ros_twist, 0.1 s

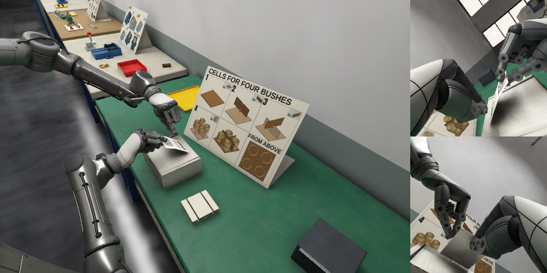R 561 -42 129, 88 -24 -42, 40 -11 91, 0, tips 18 46 134, 18 57 135, 7 49 68, -11 47 60. L 630 -18 124, -5 -57 -82, 7 82 -57, 0, tips 18 -44 134, 18 -54 135, 7 -48 67, -11 -47 60. Base. Camera 225 -533 624, 58 52 -63, 67 -74 0

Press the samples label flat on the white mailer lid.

right_twist: {linear: {x: -0.020, y: 0.011, z: -0.057}, angular: {x: 0.00, y: 0.00, z: 0.00}}
right_gripper: {position: 0.001}
right_thumb: {thumb_x: 0.000, thumb_y: 0.000, thumb_z: 0.000}
right_index: {index_x: 0.000, index_y: 0.000, index_z: 0.000}
right_middle: {middle_x: 0.000, middle_y: 0.000, middle_z: 0.000}
right_ring: {ring_x: 0.000, ring_y: 0.000, ring_z: 0.000}
left_twist: {linear: {x: -0.023, y: -0.085, z: -0.036}, angular: {x: 0.00, y: 0.00, z: 0.00}}
left_gripper: {position: 0.000}
left_thumb: {thumb_x: 0.000, thumb_y: 0.000, thumb_z: 0.000}
left_index: {index_x: 0.000, index_y: 0.000, index_z: 0.000}
left_middle: {middle_x: 0.000, middle_y: 0.000, middle_z: 0.000}
left_ring: {ring_x: 0.000, ring_y: 0.000, ring_z: 0.000}
cmd_vel: {linear: {x: 0.000, y: 0.000}, angular: {z: 0.00}}
